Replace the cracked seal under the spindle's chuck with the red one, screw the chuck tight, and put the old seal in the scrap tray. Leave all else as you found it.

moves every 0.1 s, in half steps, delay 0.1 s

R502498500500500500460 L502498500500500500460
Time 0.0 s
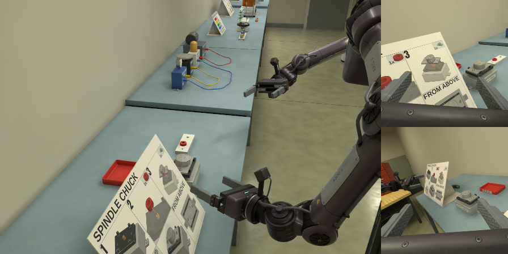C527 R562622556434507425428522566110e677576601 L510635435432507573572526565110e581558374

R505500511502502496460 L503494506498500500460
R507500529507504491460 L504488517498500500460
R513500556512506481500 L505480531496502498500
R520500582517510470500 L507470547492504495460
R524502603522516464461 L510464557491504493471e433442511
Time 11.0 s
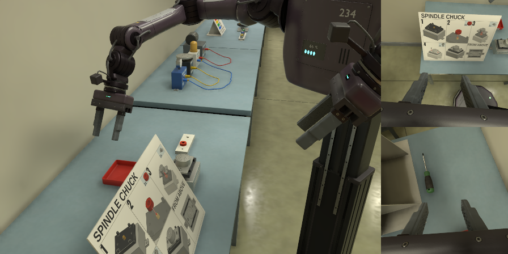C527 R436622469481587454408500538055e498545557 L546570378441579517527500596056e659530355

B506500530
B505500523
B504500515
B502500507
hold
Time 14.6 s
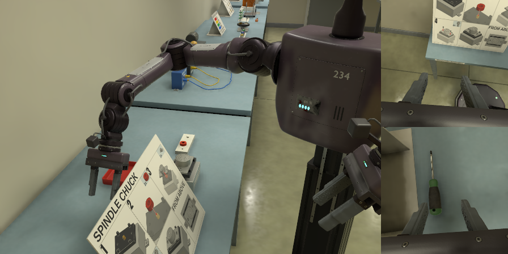C527 R436656447486587452404500528055e487580541 L555603369439579510516500599056e670564359

R518546464
R518550460500498500500
R516544463
R515532475500498502500
R509516487500498502500
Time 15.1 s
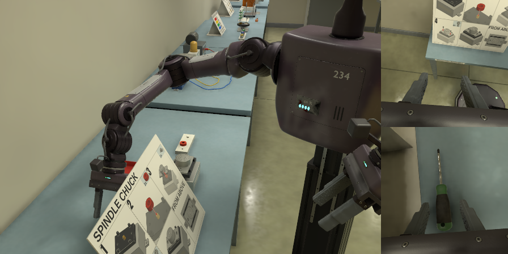C527 R440669438487587452404501526050e486592534 L554603369439579510516500599056e670564359

R507506495
hold
hold
hold
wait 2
R500498502
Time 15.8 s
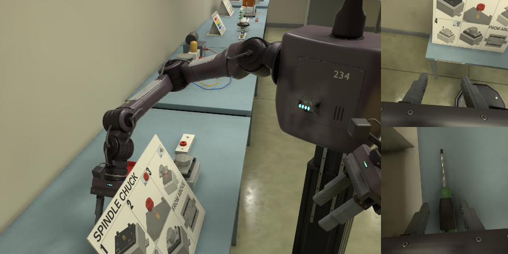C527 R441671435487587452403500526050e486594533 L555603369439579510516500599056e670564359

hold
R502498502
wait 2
R500506496
R499516492
R499528486500498500500
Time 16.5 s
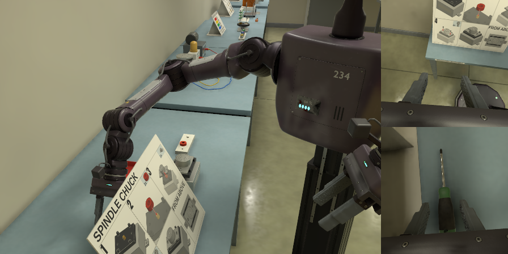C527 R441672435487587452403500526050e486595532 L555603369439579510516500599056e670564359

R498534480
R496534480
R498530482
R499522488
R501514494
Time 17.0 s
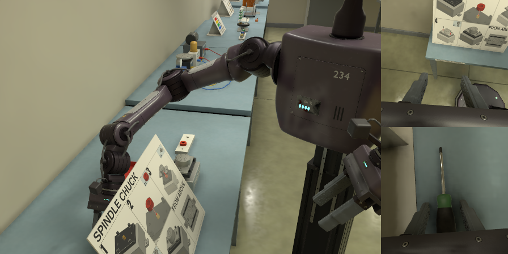C527 R439681430488587452403500525050e486602526 L555603369439579510516500599056e670564359

R500506498
hold
hold
R502496500500500500460
R502496502500500500460
R502498502500500500460
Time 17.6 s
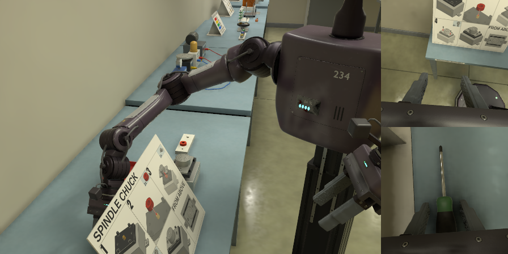C527 R439683429488587452403500525050e486603524 L555603369439579510516500599056e670564359

hold
R502498500500500500462
hold
hold
hold
